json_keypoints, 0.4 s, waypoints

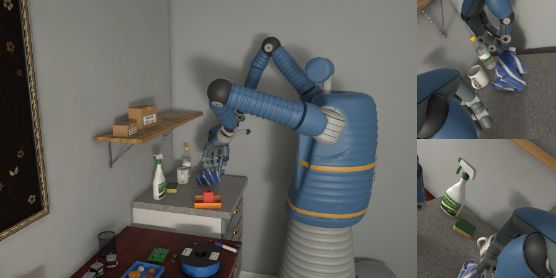R 628 -319 1104, 1 0 -100, 97 22 1, 0, tips 28 72 195, 37 86 198, 7 87 198, -22 85 194. L 569 -79 1066, 0 1 -100, -77 64 1, 41, tips 27 -41 198, 37 -108 199, 7 -108 199, -22 -109 194. Camera 129 1709 1637, 26 -94 -21, -96 -27 0
{"right": {"points": [625.9, -319.6, 1223.8, 617.9, -321.3, 1103.7, 637.4, -316.8, 1104.0], "thumb": [27.6, 72.0, 194.5], "index": [37.3, 86.5, 198.1], "middle": [7.4, 86.8, 198.0], "ring": [-22.1, 84.5, 193.8]}, "left": {"points": [569.3, -79.1, 1185.8, 545.5, -59.1, 1066.0, 592.2, -98.0, 1065.7], "thumb": [26.6, -41.2, 197.8], "index": [36.5, -108.1, 199.3], "middle": [7.4, -107.6, 199.5], "ring": [-22.0, -108.9, 193.8]}}

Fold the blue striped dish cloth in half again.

{"right": {"points": [591.0, -329.4, 1225.1, 581.1, -329.3, 1105.1, 601.1, -328.6, 1105.1], "thumb": [29.0, 85.8, 188.9], "index": [36.3, 77.1, 194.5], "middle": [7.8, 82.5, 195.9]}, "left": {"points": [568.9, -79.2, 1186.1, 545.4, -59.4, 1066.3, 591.9, -98.1, 1066.0], "thumb": [26.7, -42.0, 197.7], "ring": [-22.2, -109.0, 193.8]}}
